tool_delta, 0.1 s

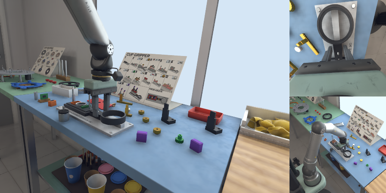R -145 209 542, 0 100 0, -58 0 -81, 36. Base. Camera 246, 2 25 97, 100 -8 0

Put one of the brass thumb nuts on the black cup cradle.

R500500490500500500506
